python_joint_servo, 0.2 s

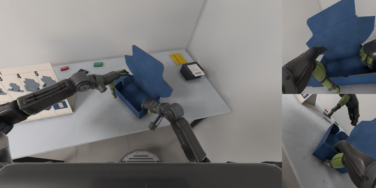R joints -3 9 -24 120 -160 68 165, 379 -29 830, 13 12 -98, 72 67 18, 5, tips 14 35 126, 21 55 126, 4 55 125, -13 55 121, -28 70 109. L joints 49 55 -66 112 58 -32 28, 482 105 936, 9 -40 -91, -81 51 -30, 96, tips 15 26 115, 22 -120 116, 4 -121 116, -13 -121 113, -27 -115 94. Torso joints 460. Base. Head 0 55. Camera 93 2 1418, 57 0 -82, 0 -100 0
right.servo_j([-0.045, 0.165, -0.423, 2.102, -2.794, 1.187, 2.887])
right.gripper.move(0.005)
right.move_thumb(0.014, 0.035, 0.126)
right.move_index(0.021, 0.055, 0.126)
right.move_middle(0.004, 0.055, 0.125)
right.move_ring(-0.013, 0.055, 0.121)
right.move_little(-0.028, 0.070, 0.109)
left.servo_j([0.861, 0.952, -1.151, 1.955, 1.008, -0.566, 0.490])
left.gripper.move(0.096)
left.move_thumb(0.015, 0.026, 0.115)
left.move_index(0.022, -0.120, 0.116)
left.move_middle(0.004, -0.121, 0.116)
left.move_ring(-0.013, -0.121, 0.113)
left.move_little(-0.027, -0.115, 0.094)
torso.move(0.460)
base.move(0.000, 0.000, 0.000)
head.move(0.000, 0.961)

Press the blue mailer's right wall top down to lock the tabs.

right.servo_j([-0.053, 0.166, -0.423, 2.091, -2.795, 1.177, 2.886])
right.gripper.move(0.001)
right.move_thumb(0.015, 0.047, 0.123)
right.move_index(0.020, 0.047, 0.123)
right.move_middle(0.004, 0.051, 0.123)
right.move_ring(-0.012, 0.049, 0.119)
left.servo_j([0.861, 0.957, -1.151, 1.973, 0.990, -0.564, 0.483])
left.move_index(0.021, -0.120, 0.116)
left.move_little(-0.028, -0.117, 0.092)
